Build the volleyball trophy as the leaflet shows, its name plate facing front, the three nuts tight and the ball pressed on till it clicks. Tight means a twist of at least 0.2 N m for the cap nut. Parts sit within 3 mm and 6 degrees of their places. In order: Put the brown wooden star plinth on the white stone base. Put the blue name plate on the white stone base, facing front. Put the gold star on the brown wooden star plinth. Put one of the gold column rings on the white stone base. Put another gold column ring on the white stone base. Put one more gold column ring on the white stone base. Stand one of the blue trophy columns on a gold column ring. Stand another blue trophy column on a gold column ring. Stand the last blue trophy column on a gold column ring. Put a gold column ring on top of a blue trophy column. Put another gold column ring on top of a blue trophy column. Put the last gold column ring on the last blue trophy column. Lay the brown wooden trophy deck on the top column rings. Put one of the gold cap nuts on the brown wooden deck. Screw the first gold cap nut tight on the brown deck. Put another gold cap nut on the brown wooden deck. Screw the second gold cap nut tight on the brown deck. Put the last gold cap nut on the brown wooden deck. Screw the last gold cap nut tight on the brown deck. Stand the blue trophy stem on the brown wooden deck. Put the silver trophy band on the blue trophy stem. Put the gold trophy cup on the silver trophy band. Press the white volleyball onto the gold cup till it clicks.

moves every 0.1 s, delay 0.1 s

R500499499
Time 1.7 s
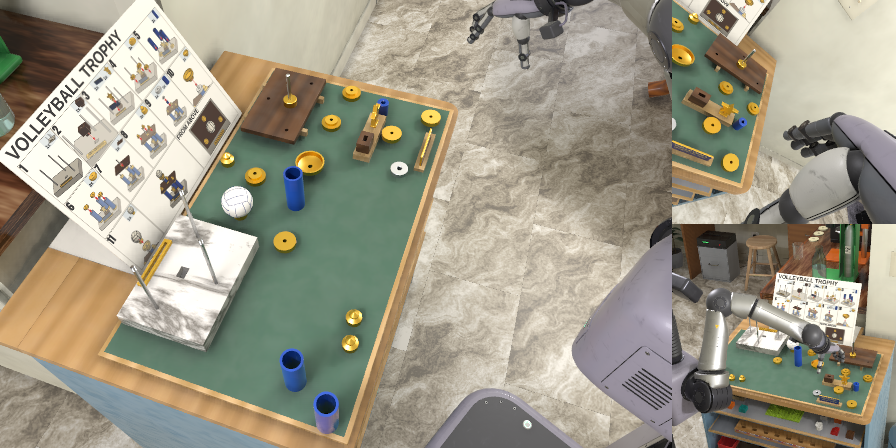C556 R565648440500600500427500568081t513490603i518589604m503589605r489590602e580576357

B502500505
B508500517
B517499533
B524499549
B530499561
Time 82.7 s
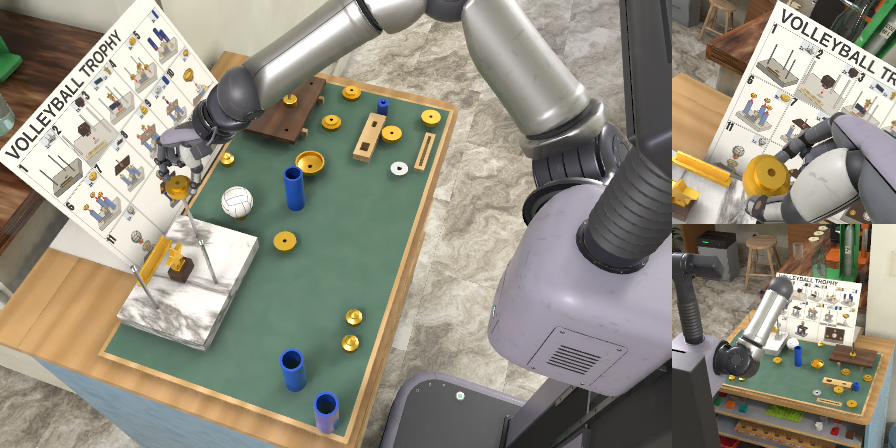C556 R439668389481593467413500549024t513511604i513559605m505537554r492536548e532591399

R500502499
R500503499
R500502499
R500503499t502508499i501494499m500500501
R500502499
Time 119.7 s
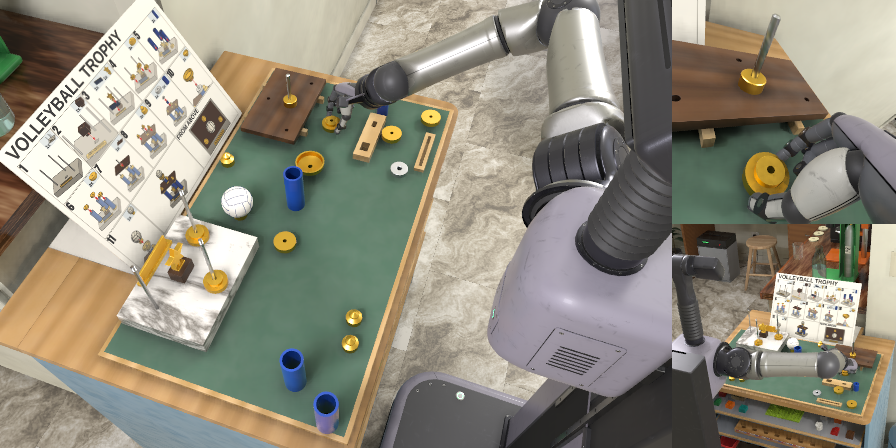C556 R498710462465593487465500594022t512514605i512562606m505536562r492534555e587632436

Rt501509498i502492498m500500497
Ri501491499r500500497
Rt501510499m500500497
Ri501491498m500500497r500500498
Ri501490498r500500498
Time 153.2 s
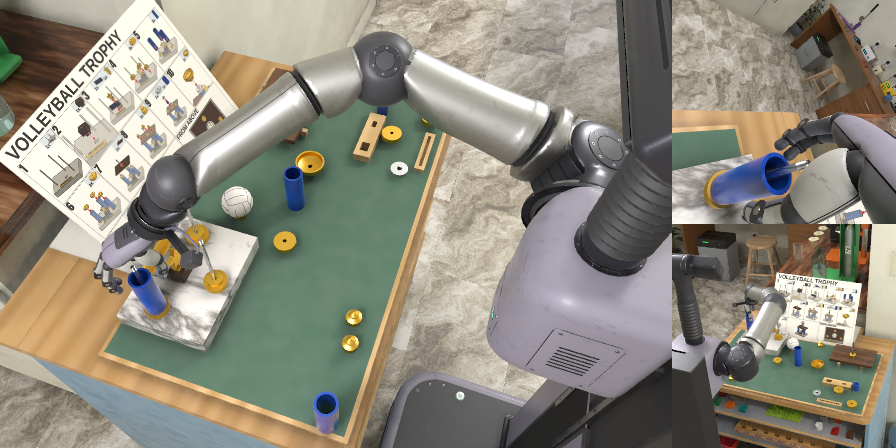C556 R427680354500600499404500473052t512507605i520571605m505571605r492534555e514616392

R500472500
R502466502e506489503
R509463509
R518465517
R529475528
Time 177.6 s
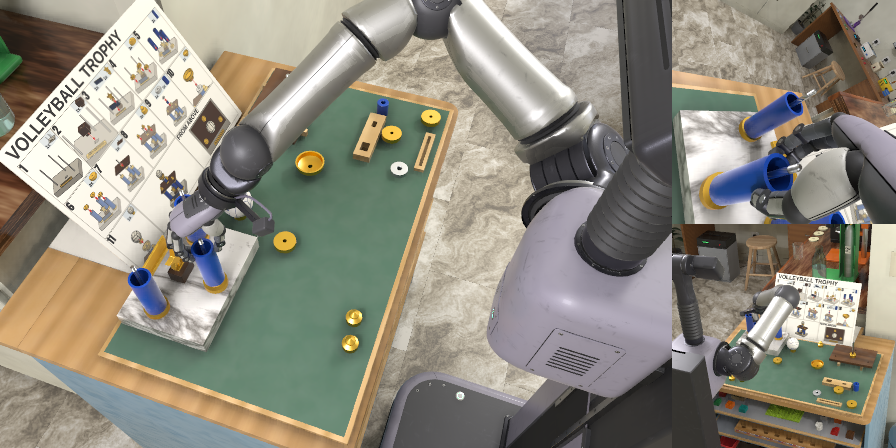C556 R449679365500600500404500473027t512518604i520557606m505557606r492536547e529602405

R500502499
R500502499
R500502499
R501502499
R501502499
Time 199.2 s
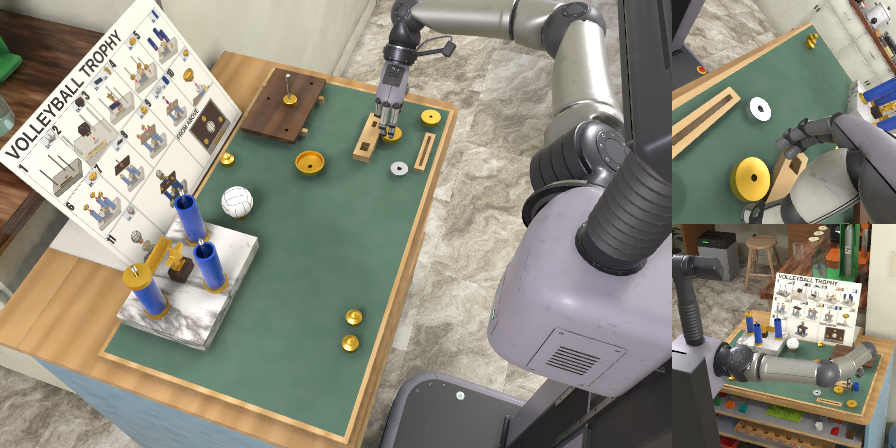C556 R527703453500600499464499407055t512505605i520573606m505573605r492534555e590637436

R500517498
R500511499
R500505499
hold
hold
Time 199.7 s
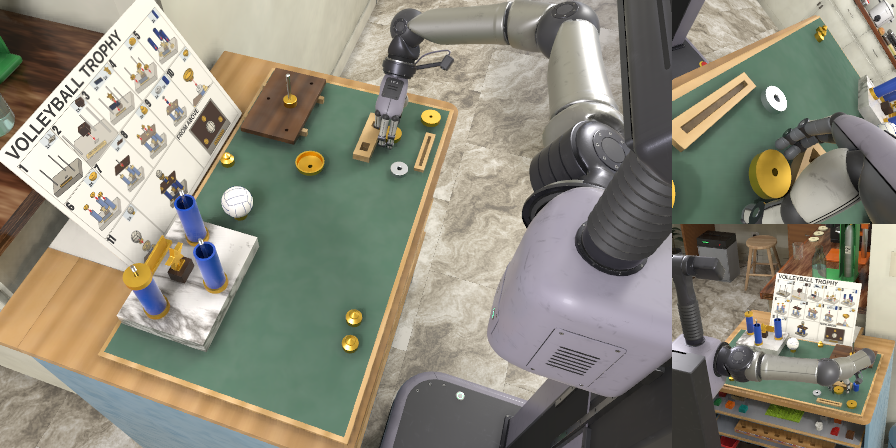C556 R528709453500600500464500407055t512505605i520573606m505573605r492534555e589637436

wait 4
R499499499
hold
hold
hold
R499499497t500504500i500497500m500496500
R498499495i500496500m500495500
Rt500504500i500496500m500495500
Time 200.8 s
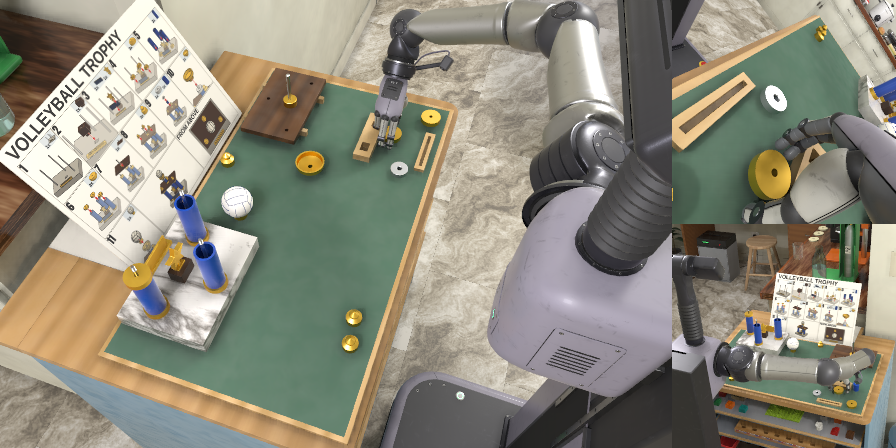C556 R527709452500600500464500407050t512507605i520571606m505570605r492534555e589637436

Rt500504500i500495500m500495500
Rt500504500i500496500m500495500
Rt500504500i500495500m500495500
Rt500504500i500495500m500495500
Rt500504500i500494500m500495500
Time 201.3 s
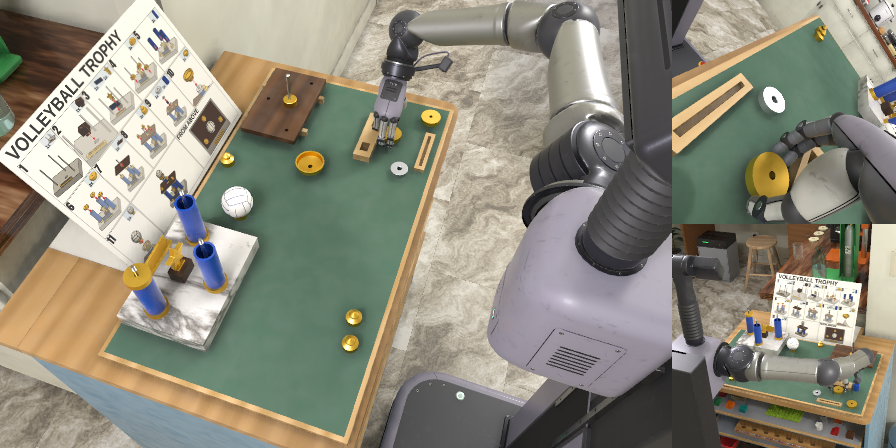C556 R527709452500600500464500407038t512513605i520564606m505562605r492534555e589637436

Rt500504500i500494500m500495500
Rt500499500i500494500m500500501
Rt501506499i500498499m500499499
Rt501512498i499496499m500497499r500500498
Rt502518497i499495499m500494498
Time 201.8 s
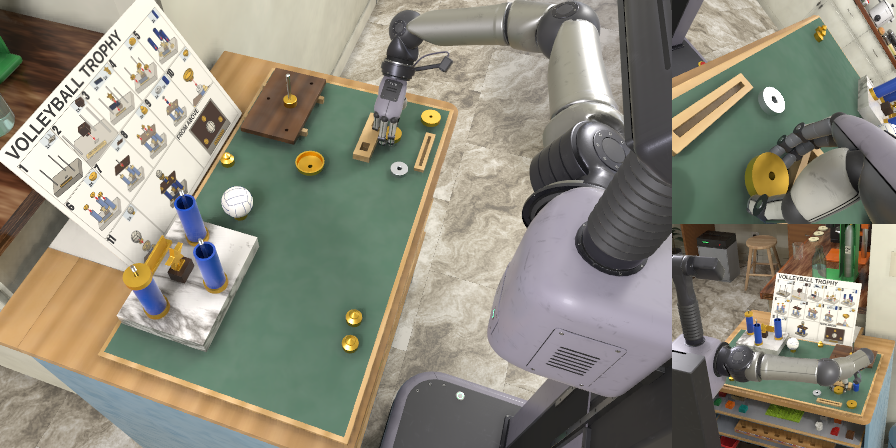C556 R527709452500600500464500407034t512514604i520561605m505560605r492534555e589637436

Rt501515497i499493498r500500497
Rt501515497i499491498m500492498
Rr500500498
Rr500500498
hold
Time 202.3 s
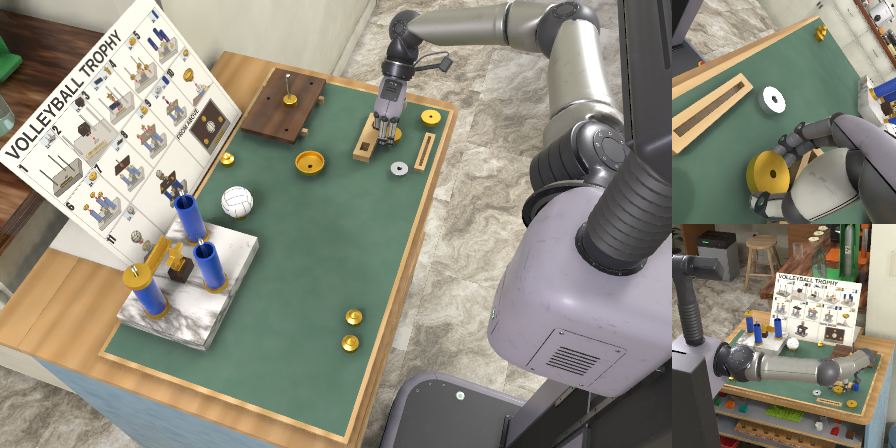C556 R527709452500600500464500407032t513515604i520560605m506560605r492534551e589637436

Rr500500498
hold
R500496499r500500498
R500493499
R500486499
R500481499r500501499
R500473499
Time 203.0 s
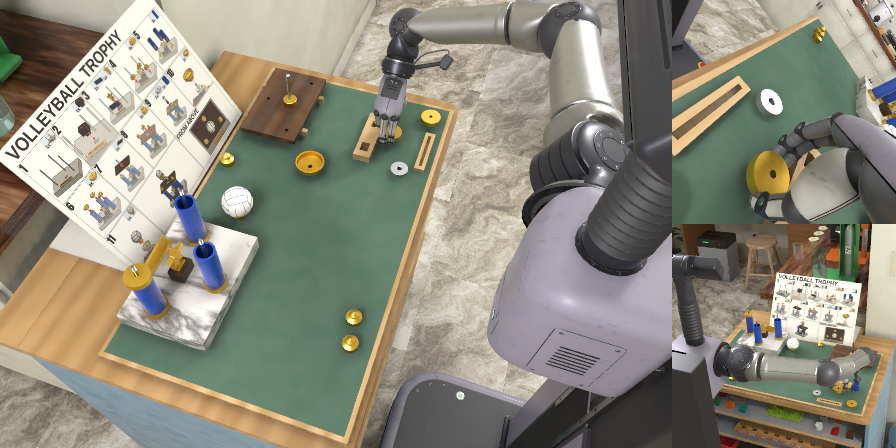C556 R527707452500600500464500407032t513515604i520560605m506560605r492534548e590637436

R499467498
R494462493500502500500
R486460488500505500500r499501499
R476465480500508500500
R467471474500510499500
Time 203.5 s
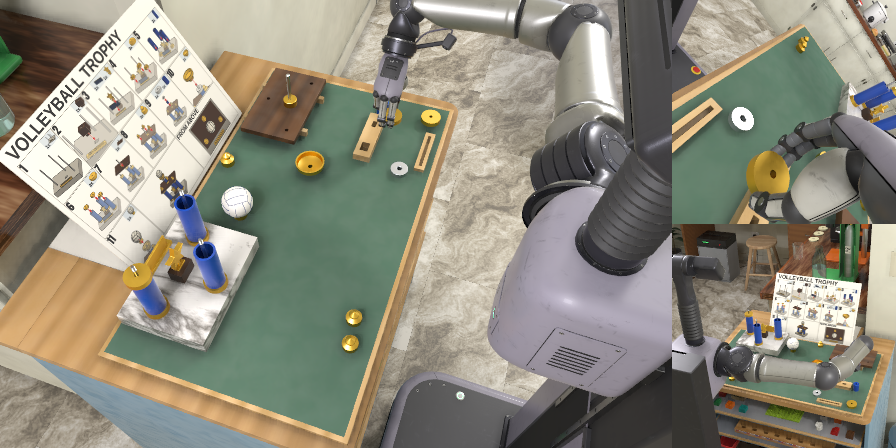C556 R524691449500600500460500408032t513515604i520560605m506560605r491535547e593637435

R461476470500511500500
R459478470499512500500
R460477470499513501500
R460477471500513500500
R460477471500513500500e480488502
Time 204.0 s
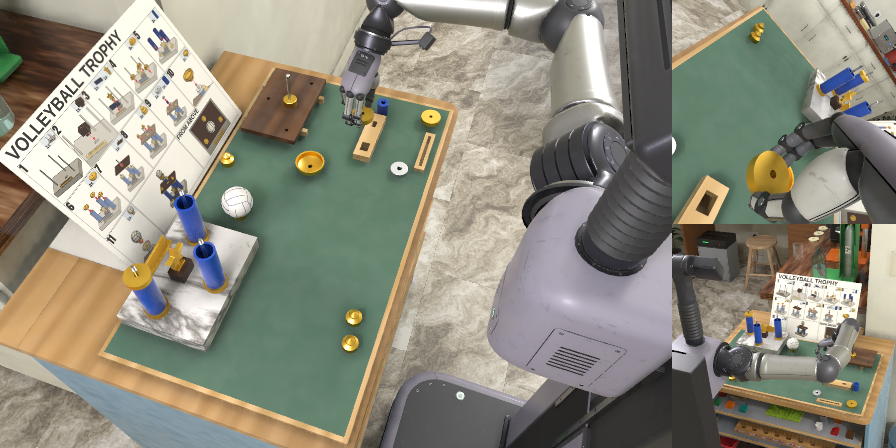C556 R509682438500600500447500415032t513515604i520560605m506560605r491536547e588633436

R459478471500512500500
R459479470500512501500
R459478471500512501500
R459477471500513501500
R459476471500513500500
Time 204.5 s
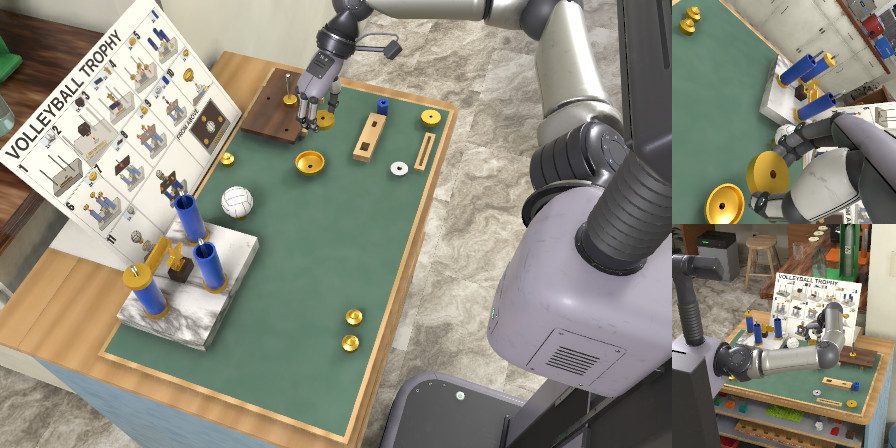C556 R489671425500600500430500428032t513515604i520560605m506560605r491536547e575625436

R459476471500512501500
R460477471500512501500
R460479470500513501500e469482490
R460482469500513500500
R460488468500513500500
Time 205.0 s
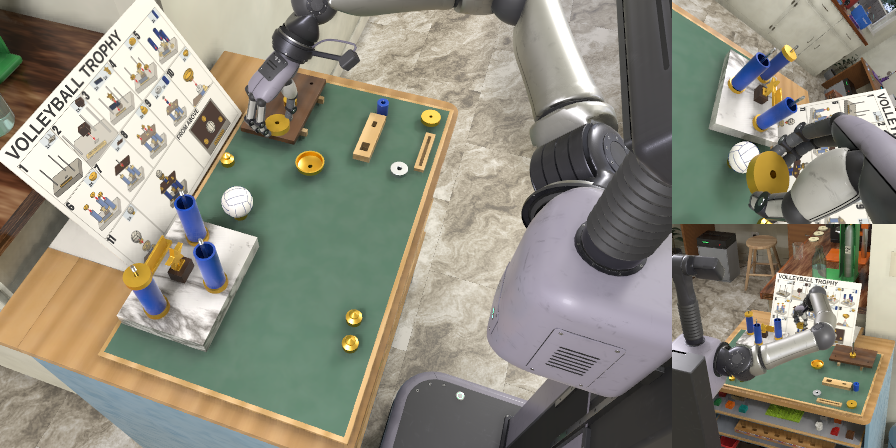C556 R473662414500600500419500441032t513515604i520560605m506560605r491536547e564617433

R459494467500513501500
R459498466500513501500
R458499466500513501500
R459499467500513500500
R461500470500512500500
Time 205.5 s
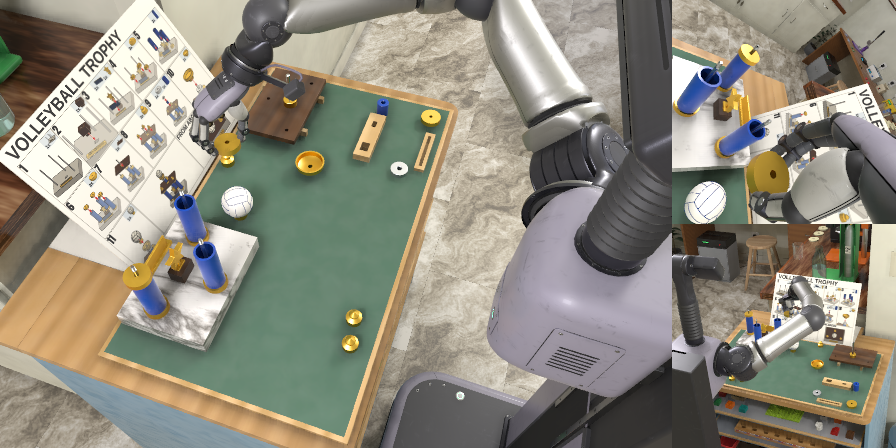C556 R453659399500600499408500460032t513515604i520560605m506560605r491536547e544608422

R466503474501510501500e468496475
R471507478501508501500
R479512484500505501500
R487514488
R493513493
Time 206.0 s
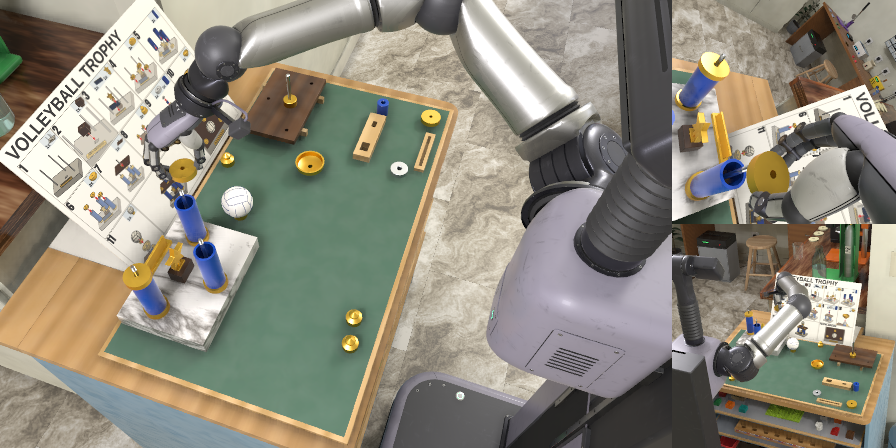C556 R440662389500600500404500473032t513515604i520560605m506560605r491536547e533608413

R497510496
R499505498
hold
hold
hold
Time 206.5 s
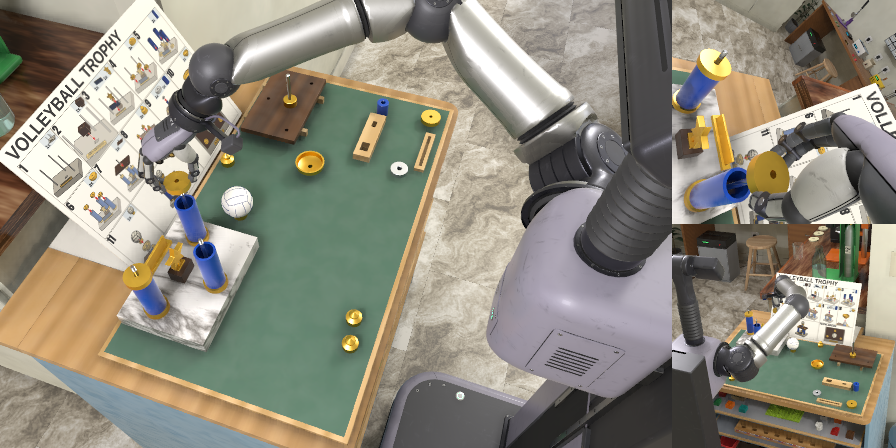C556 R438666388500600499404500473032t513515604i520560605m506560605r491536547e531609413

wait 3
R501500498
hold
R501501498
R500501498
R500502498
hold
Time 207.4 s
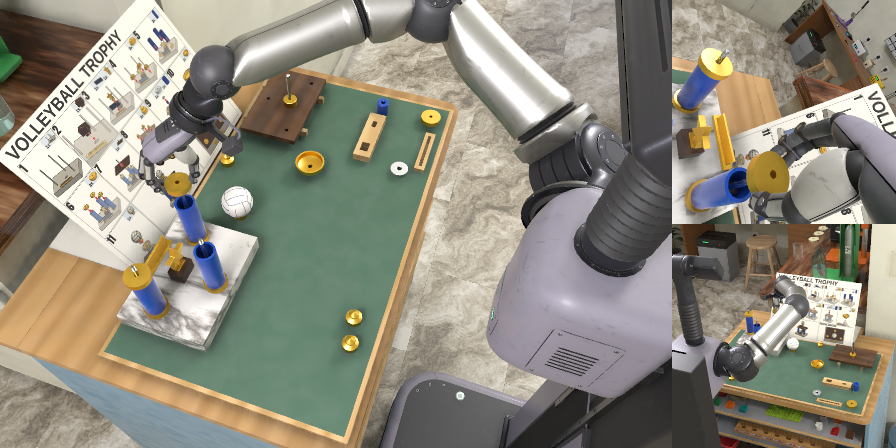C556 R438667388500600499404500473032t513515604i520560605m506560605r491536547e531609413

R501502499
R501502499
R501503499
R501502499
R501503499
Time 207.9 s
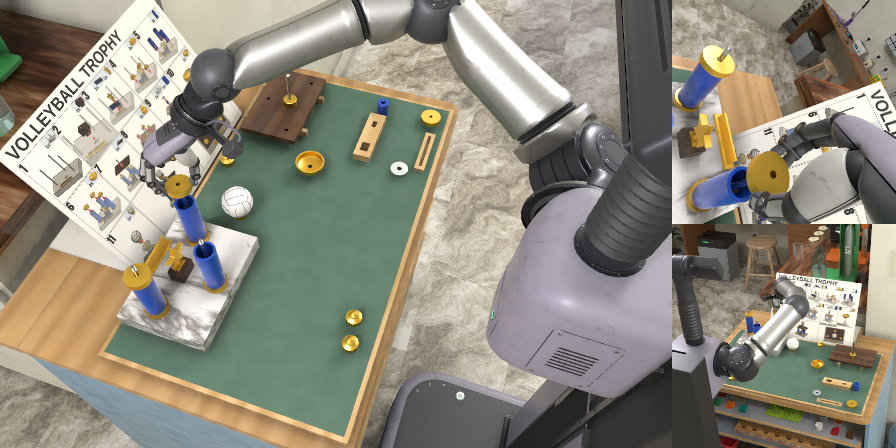C556 R438668388500600499404500473032t513515604i520560605m506560605r491536547e531610413

R501504499
R501504499
R500504498
R500504498
R500505498
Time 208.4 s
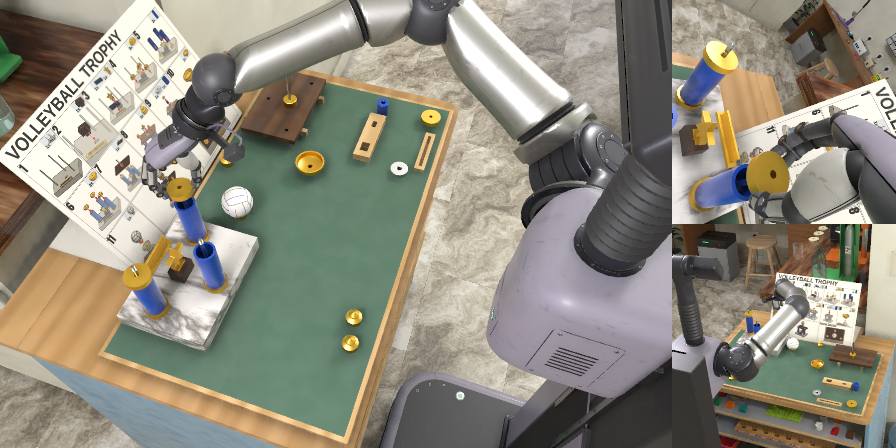C556 R438670388500600499404500473032t513515604i520560605m506560605r491536547e531610413

R500505499
R501505499
R501505499
R501505498i500492498m499492497
R500505498
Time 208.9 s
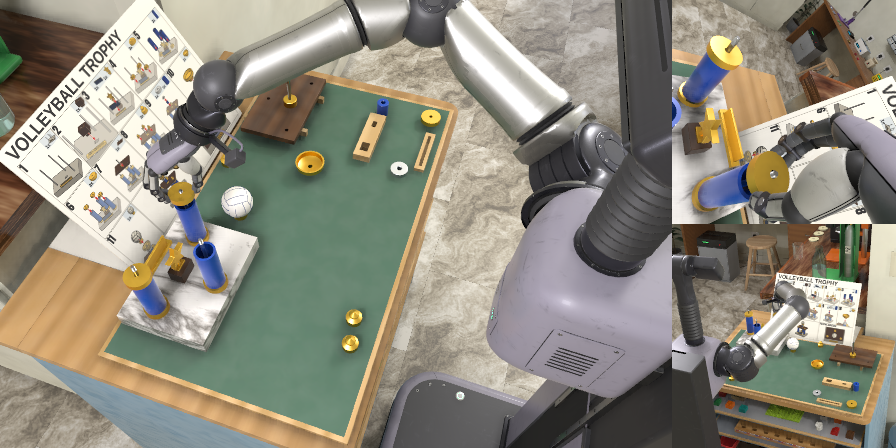C556 R438673388500600499404500473032t513515604i520560605m506560605r491536547e530611413

R500505498
R501504499
R501504499
R501504499
R500505499
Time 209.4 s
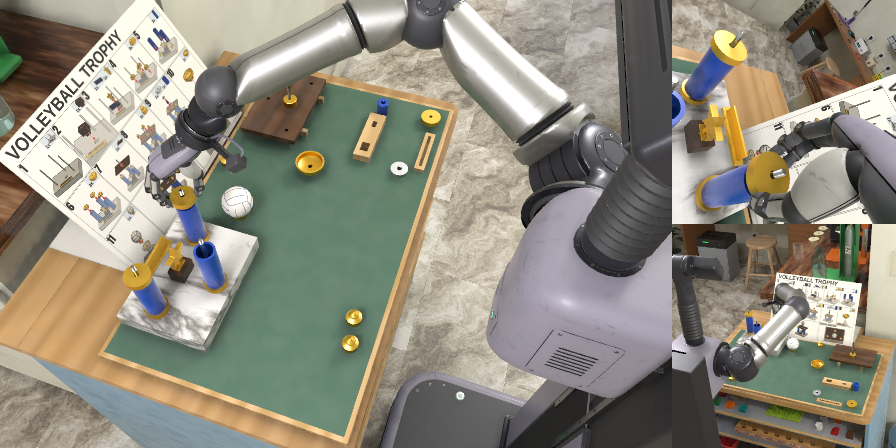C556 R438675388500600499404500473032t512515604i520560605m505559605r491536547e530612413

R500505499
R501505499
R501504499
R501503499
hold
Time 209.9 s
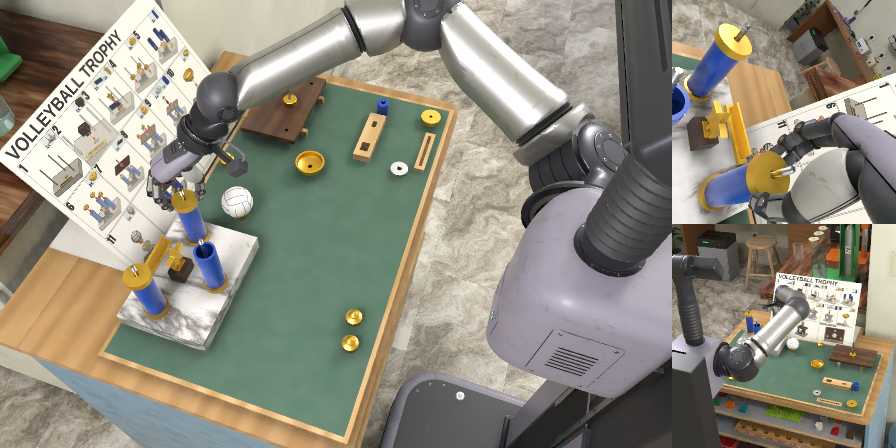C556 R438677388500600499404499473032t512515604i520560605m505559605r491536547e530613413

hold
Rt501508499i500497500m500496499
Rt500501500i500500501m500499500
Rt500499500i500502500m500502500
Rt500497500i500502500m500503500
Rt500496500i500504499m500504500
Rt500492500i500509500m500509500r500499502
R501499499t500494500i500510500m500510500r500499504
Ri499507500r501499504
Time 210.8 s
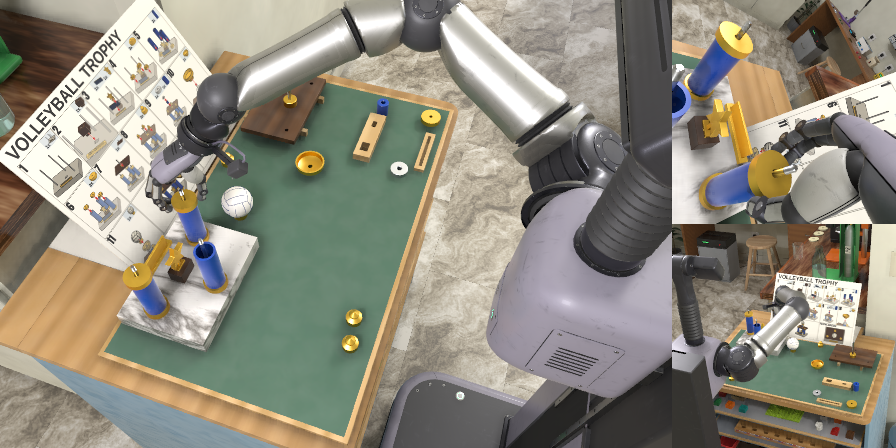C556 R438678388500600499404500473046t512508605i521567605m505567605r491535548e529613413

Rr501499505
Rr500499505
hold
hold
Rr500500501
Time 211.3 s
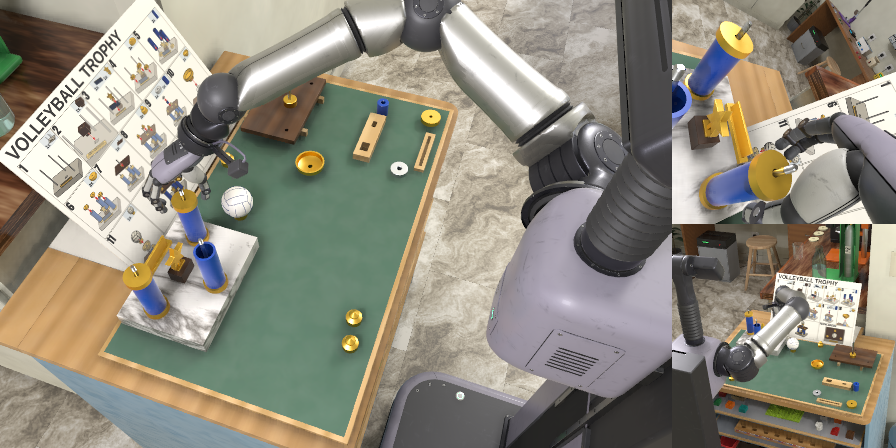C556 R438678388500600499404500473054t512506604i520572605m505572605r491534555e530613413

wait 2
R500496499
R500492499
R500485499
R500478498
R501471499e505491501
R505467501
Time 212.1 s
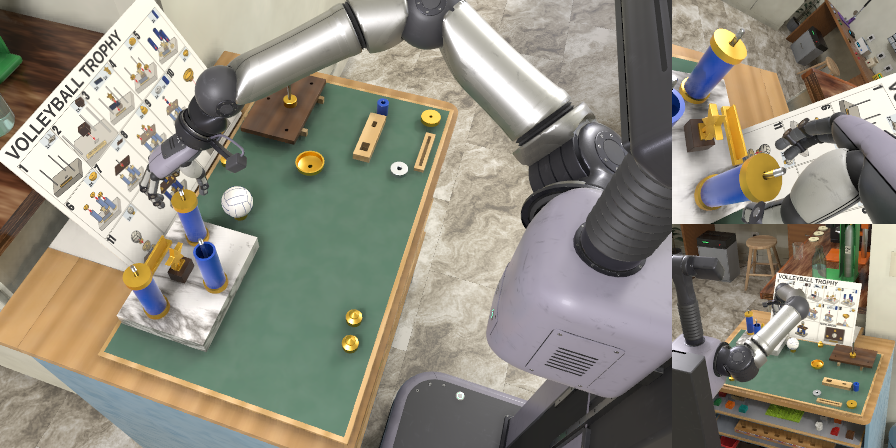C556 R438673388500600499404500473054t512506604i520572605m505572605r491534555e531610413

R516470509501499500500
R528477517500497500500
R539487526500495500500
R545495530500495500500e544505532
R547500532500494500500
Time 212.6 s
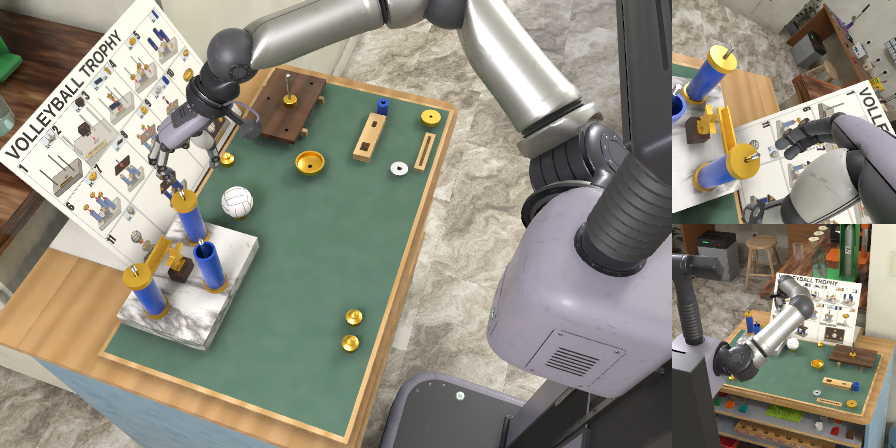C556 R446663393499600500405499470054t512506604i520572605m505572605r491534555e539607418

R547501531500494499500
R546502530500494499500
R546505530500495499500
R545509530500496500500
R545511530500496500500
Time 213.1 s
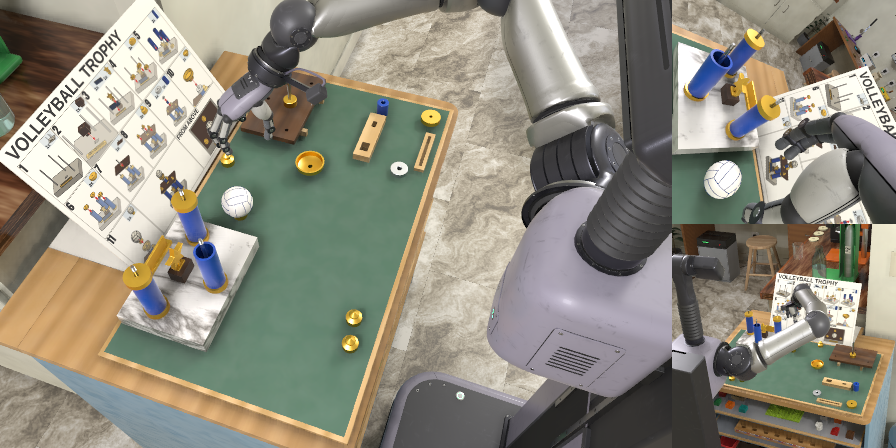C556 R468664409499600500408499462054t512506604i520572605m505572605r491534555e564614432

R545513530500496499500
R545513530500496499500
R545514530500496499500
R545514530500496499500
R545513530501496499500
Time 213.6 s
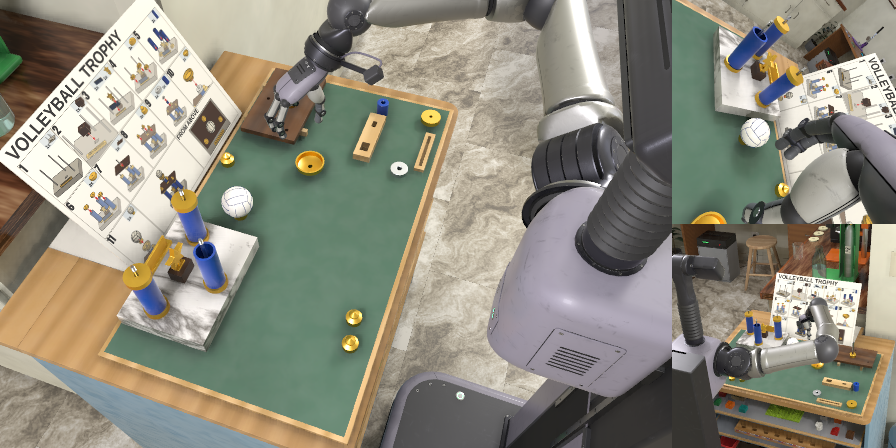C556 R486669421499600499410499457054t512506604i520572605m505572605r491534555e580624436

R545513530501496500500
R545514530500497500500
R544514531500497500500
R544514531500497499500
R545514532501496499500e526527488
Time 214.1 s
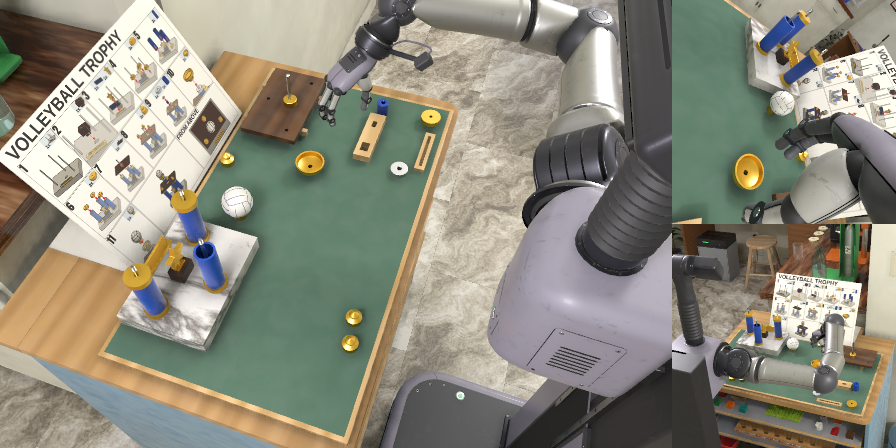C556 R508676436499600499413499451054t512506604i520572605m505572605r491534555e600644433

R545513532500496499500
R545513533500496499500
R544513532500497499500
R544514531501497499500
R544515530501496499500
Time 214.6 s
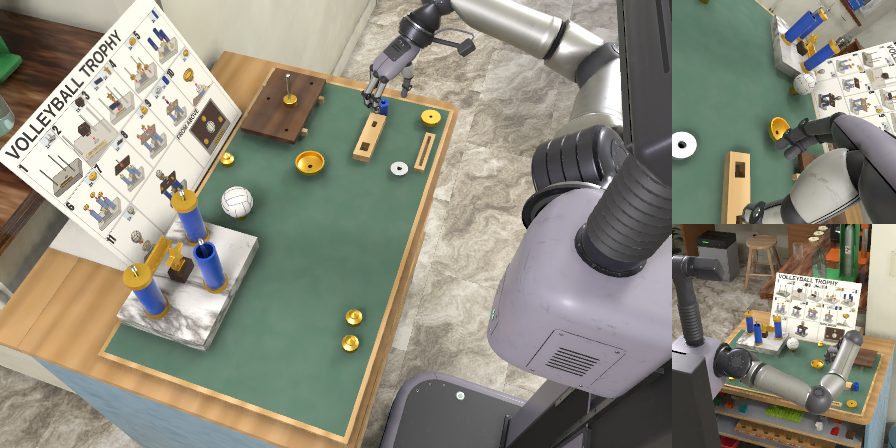C556 R526682449499600499415499447054t512506604i520572605m505572605r491534555e608651428

R543516530
R539520528500497499500
R534524524500497499500e503508494
R524529516
R513531509
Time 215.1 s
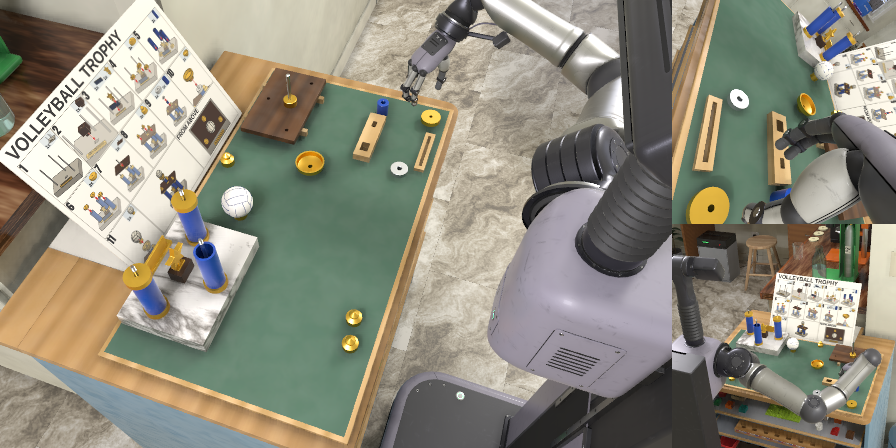C556 R545691462500600499418499442054t512506604i520572605m505572605r491534555e612656424

R505530503
R502525500
R500518499
R500513499
hold
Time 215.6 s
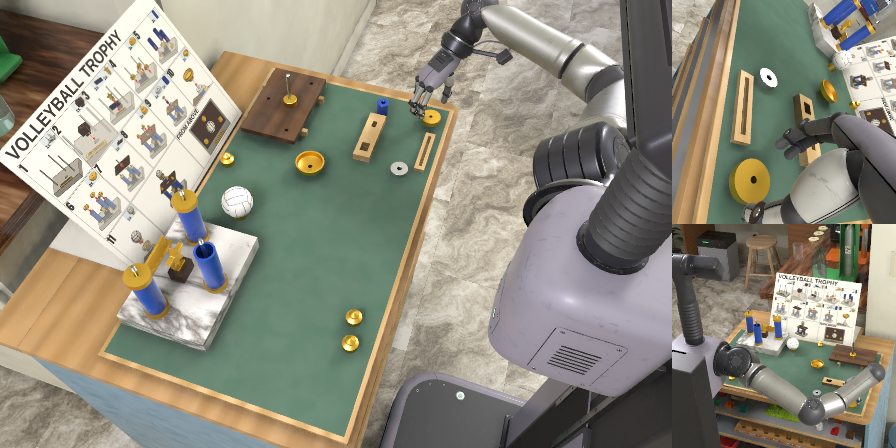C556 R548703464500600500419500442054t512506604i520572605m505572605r491534555e612658423

hold
hold
hold
R499501499
R499503499
R499505499
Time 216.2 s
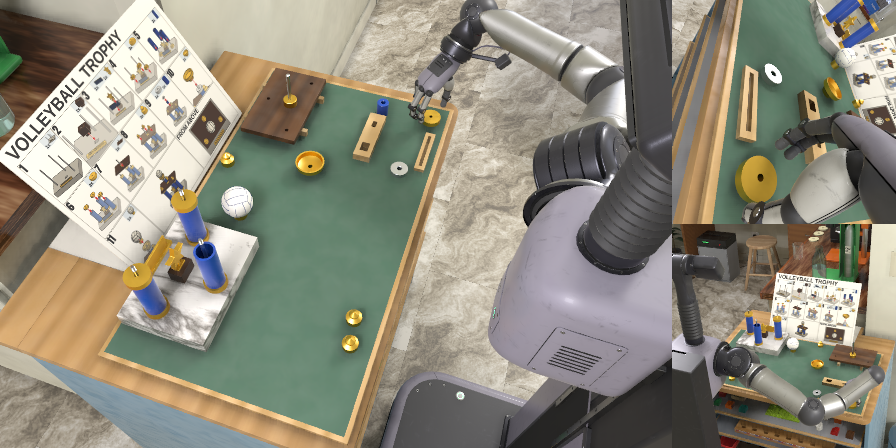C556 R548705464500600500419500442054t512506604i520572605m505572605r491534555e612658423

R498507499
R498508499
R498508499
R499506499
R500504499
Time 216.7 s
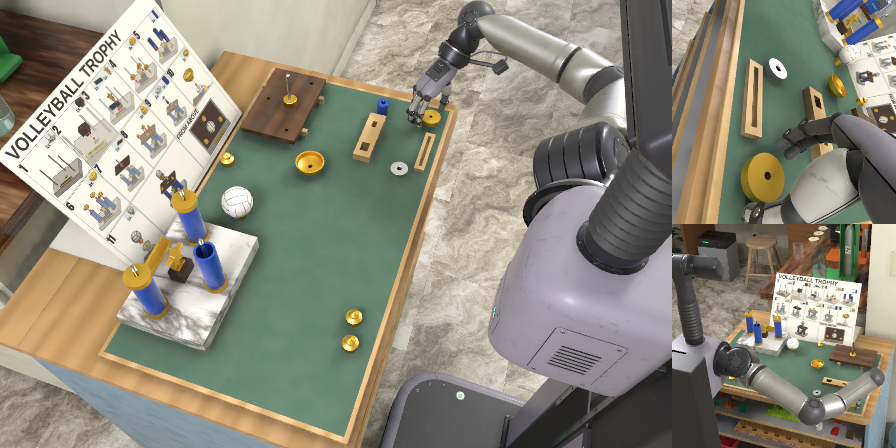C556 R547708464500600500419500442054t512506604i520572605m505572605r491534555e612658424

hold
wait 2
Rt500504500i500496500m500496500
Rt500505500i500495500m500495500
Rt500505500i500495500m500495500
Rt500505500i500495500m500495500
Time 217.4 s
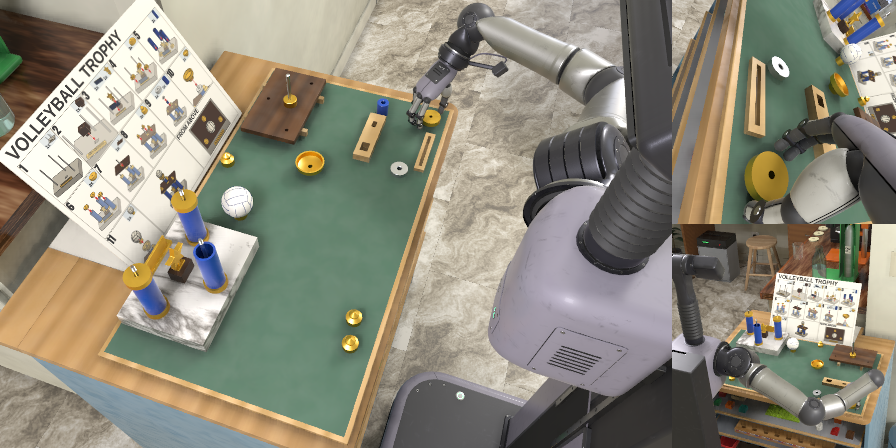C556 R548708464500600500419500442047t512509604i520568605m505569605r491534555e612658423

Rt500504500i500495500m500495500
Rt500504500i500495500m500495500
Rt500504500i500495500m500495500
Rt500504500i500495500m500495500
Rt500499500i500501500m500495500
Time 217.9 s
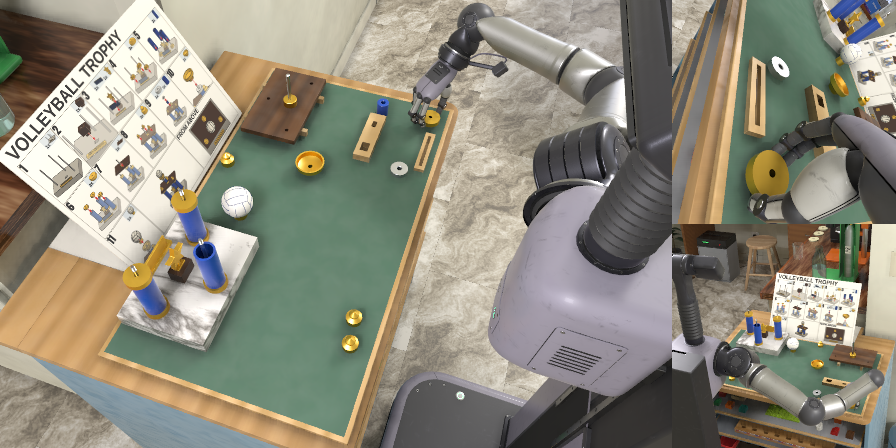C556 R548708464500600500419500442035t512514605i520562605m505561605r491534555e612658423

Rt501501500i500499500m500501500
Rt501507499i500497499m500499499
Rt501514498i499493499m500496499r500500498
Rt501516497i499492498m500494498
Rm500494498r500500497
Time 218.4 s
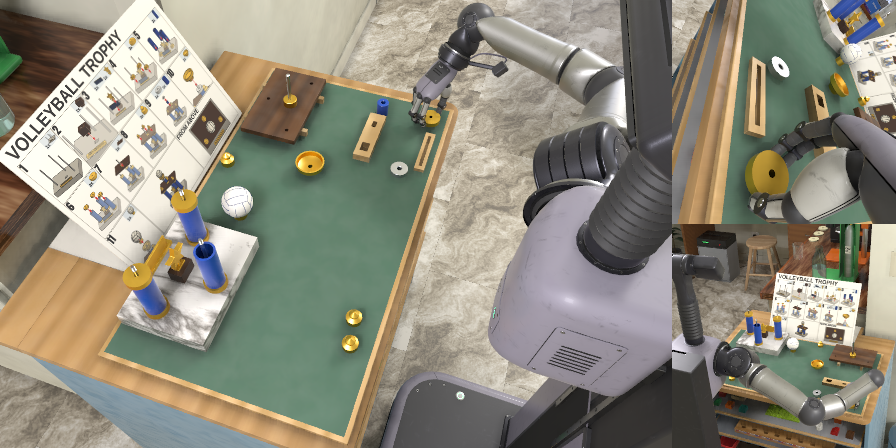C556 R548708464500600500419500442033t512515604i520561605m505560605r491534554e612658423

Ri499491498m500493498
Rr500500498
Rr500500498
Rt501515497r500500498
hold
Ri500492499r500501498
hold
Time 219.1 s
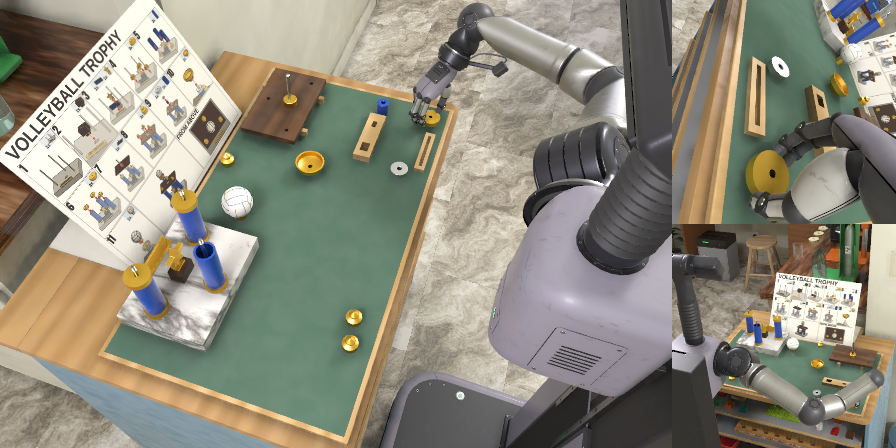C556 R548708464500600500419500442032t512515604i520561605m506560605r491534550e612658423

hold
R499496499m499493498r500501498
R499492499
R499486499
R500480498
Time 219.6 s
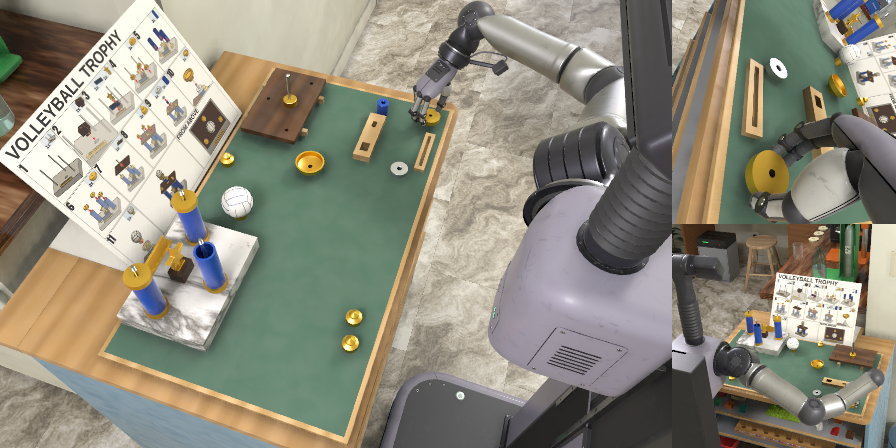C556 R547706464500600500419500442032t512515604i521561605m505560605r491535547e612658424

R500472498e502500500
R498466496
R491462490
R483462482500501500500
R474468472500502500500
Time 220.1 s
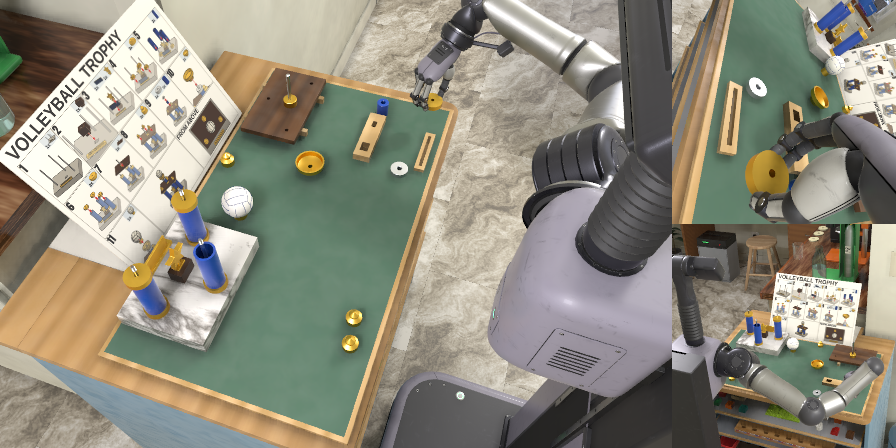C556 R545692461500600500418500442032t512515604i521561605m505560605r491535547e613657424

R468476466500503500500
R463480462500504500500
R462481461499504500500
R461481461499504501500
R460481461499504501500
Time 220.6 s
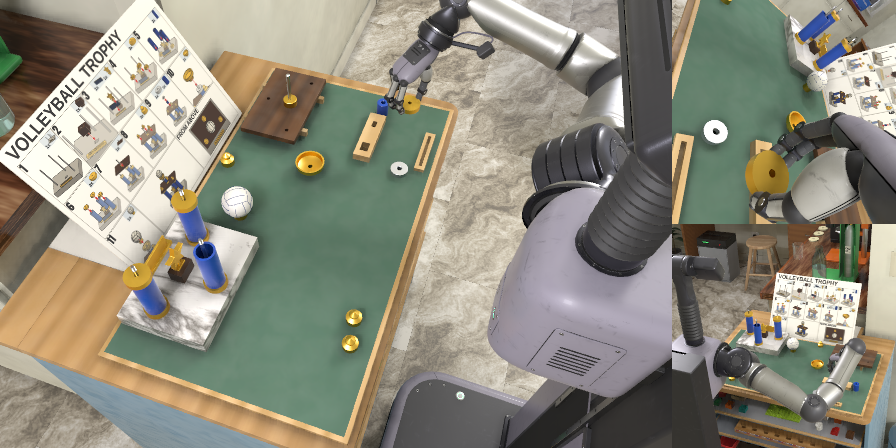C556 R530683445500600500415500447032t512516604i521561605m505560605r491535547e611654426

R459482462500504501500
R459482463500503500500
R460483463500503500500
R461482462500503500500
R461482462500504501500
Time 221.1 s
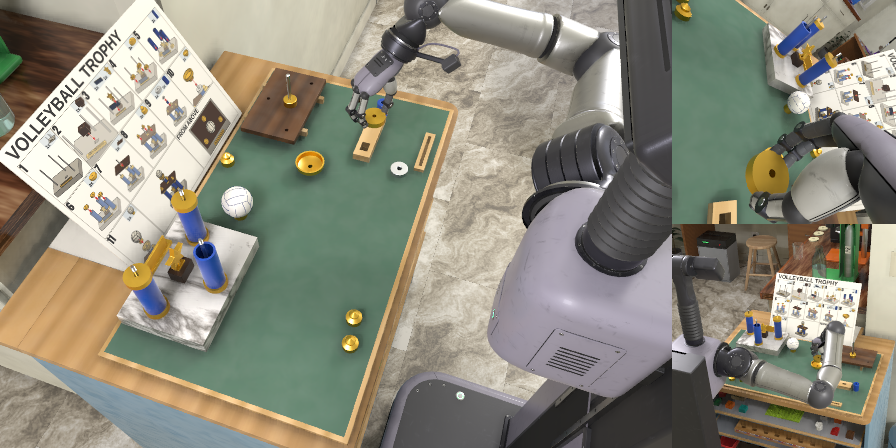C556 R514676431501600500413500451032t512516604i521561605m505560605r491535547e605647430

R460482461500504501500
R460483461500504501500
R460483461500504500500
R461482461e462460504
R461482461499503501500
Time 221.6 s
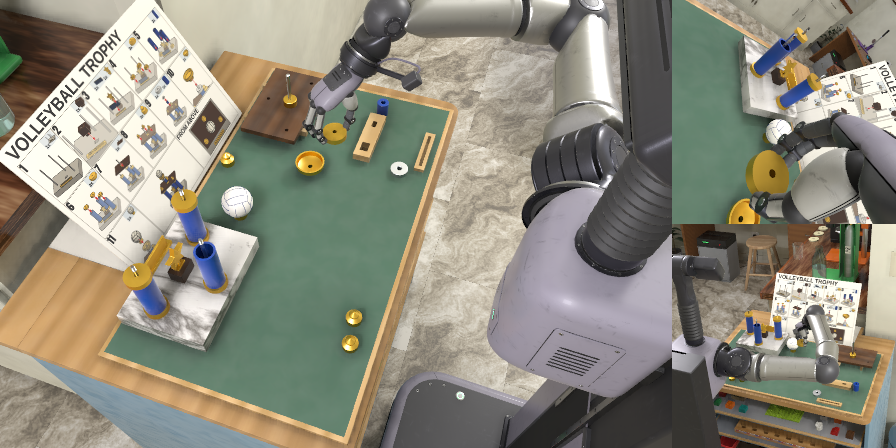C556 R495668413501600500410501456032t512516604i521561605m505560605r491535547e587630436

R462481461499504501500
R461481462500504501500
R461483460500504501500
R461486459500504501500
R462492458500505500500
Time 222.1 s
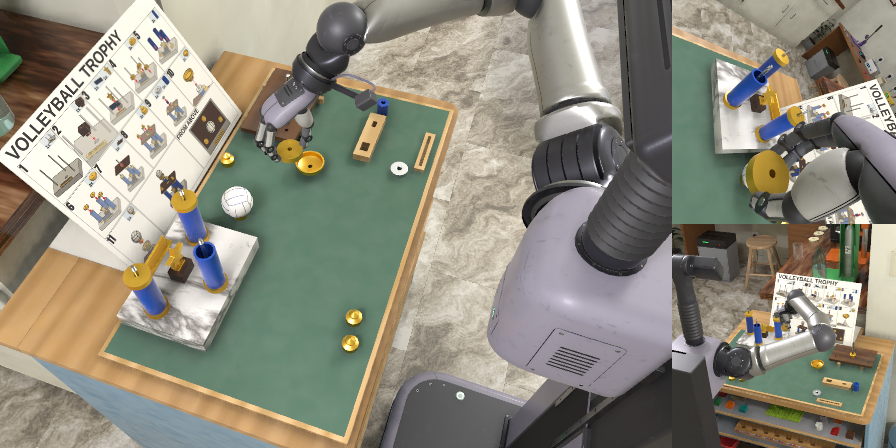C556 R479661398500600500408500461032t512516604i521561605m505560605r491535547e572616434

R461497458500505500500e453477479
R461500458500505501500
R462501458500505501500
R464500459500505501500
R466499461500504501500
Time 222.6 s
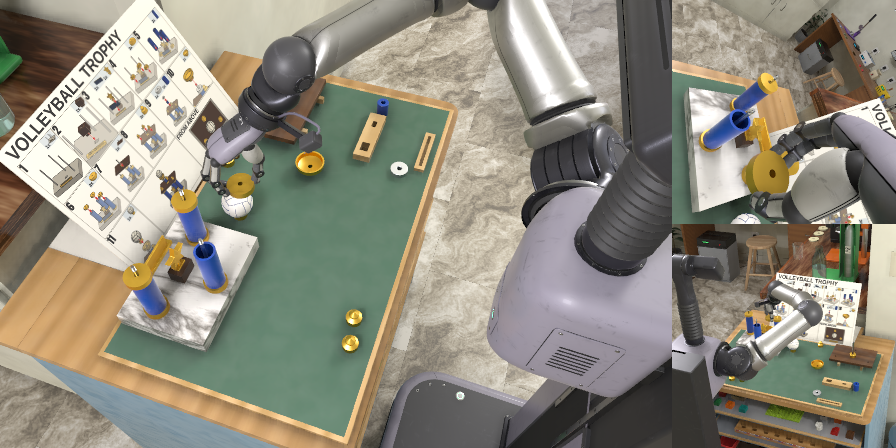C556 R461660378500600500405500469032t512516604i521561605m505560605r491535547e547603421

R470502465500504501500
R475506470500503501500e470498476
R482511478t503515497i498491498m500493498r500501500
R488514485
R494513491
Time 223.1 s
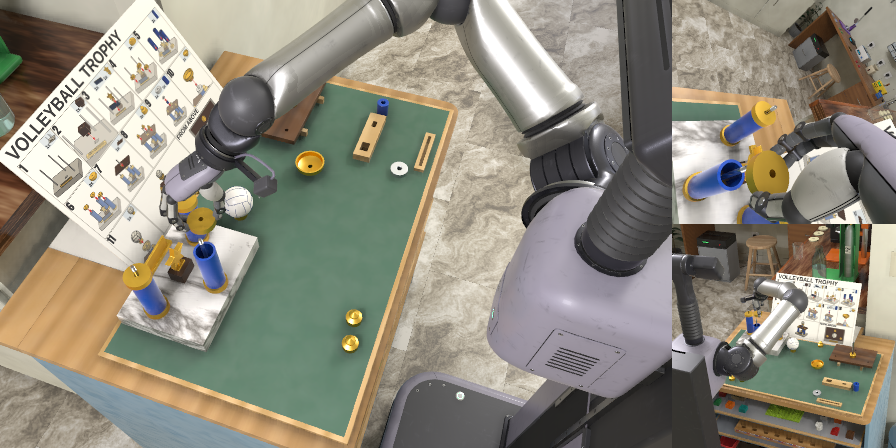C556 R450663367500600500404500473032t513515604i520561605m505560605r491536547e535602411

R497510494
hold
R500502498t500515497
hold
hold
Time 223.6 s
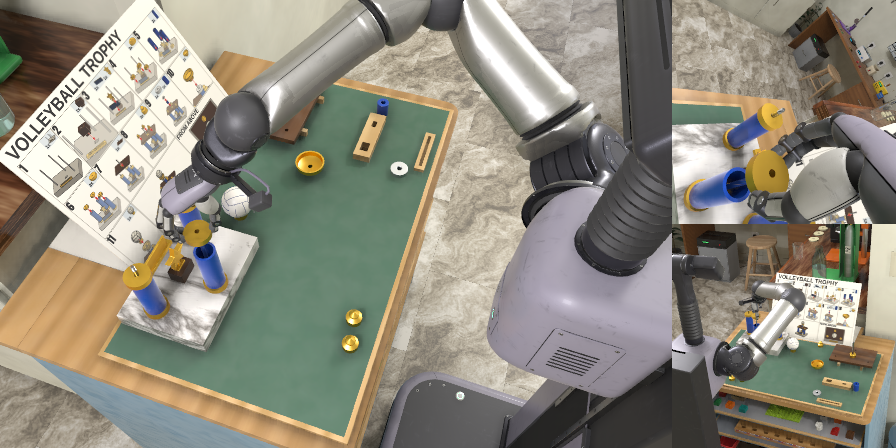C556 R449666365500600500404500473032t513515604i519561605m505560605r491536547e533602410

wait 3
R500499498
hold
R500500497
R501501497
R501502498
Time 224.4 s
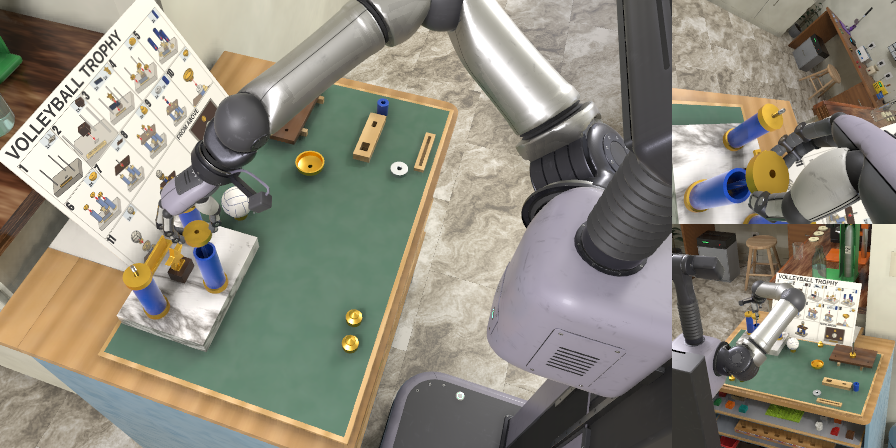C556 R449666365500600500404499473032t513515604i519561605m505560605r491536547e533602410

R501502499
R500502499
R500502499
R500502499
R501502499
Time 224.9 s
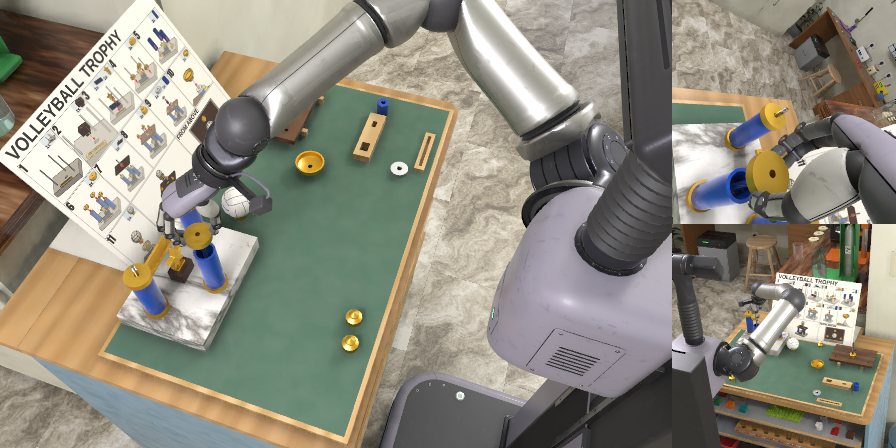C556 R449667365500600500404499473032t513515604i519561605m505560605r491536547e532603410

R501503499
R501504499t500515497i499492498
R500504499
R500505499
R500505499
